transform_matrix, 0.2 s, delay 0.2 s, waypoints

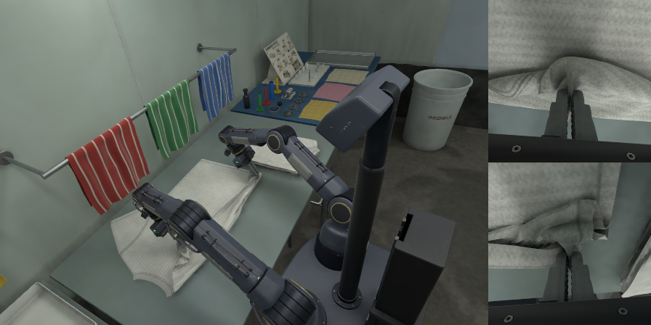R 541 -326 866, -54 -7 -84, 12 -99 0, 4. L 553 148 882, -45 -6 -89, 13 -99 0, 4. Base. Camera -131 515 1772, 52 -59 -61, -80 -59 -11
right matrix: 0.829 0.124 -0.545 0.541 0.101 -0.992 -0.071 -0.326 -0.549 0.004 -0.836 0.866; gripper: 0.004
left matrix: 0.886 0.128 -0.446 0.553 0.115 -0.992 -0.058 0.148 -0.450 0.000 -0.893 0.882; gripper: 0.004
base: 0.000 0.000 0.000

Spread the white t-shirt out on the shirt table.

right matrix: 0.830 0.125 -0.543 0.548 0.102 -0.992 -0.072 -0.325 -0.548 0.004 -0.836 0.856; gripper: 0.001
left matrix: 0.889 0.128 -0.439 0.575 0.116 -0.992 -0.054 0.149 -0.443 -0.003 -0.897 0.859; gripper: 0.000
